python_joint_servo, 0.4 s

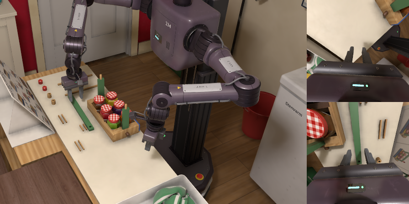R joints 98 29 -116 92 -67 6 -116, 500 -140 75, 0 0 -100, 100 -3 0, 41. L joints 108 80 -114 116 -77 8 -104, 393 332 139, 1 -18 -98, -76 -64 11, 26. Torso joints 690. Base. Camera 1030 1237 1280, -44 -63 -64, -85 53 7
right.servo_j([1.705, 0.513, -2.030, 1.605, -1.170, 0.102, -2.022])
right.gripper.move(0.041)
left.servo_j([1.886, 1.403, -1.987, 2.023, -1.344, 0.140, -1.822])
left.gripper.move(0.026)
torso.move(0.690)
base.move(0.000, 0.000, 0.000)

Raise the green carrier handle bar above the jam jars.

right.servo_j([1.632, 0.494, -2.059, 1.557, -1.108, 0.059, -2.044])
left.servo_j([1.886, 1.404, -1.986, 2.024, -1.345, 0.140, -1.822])
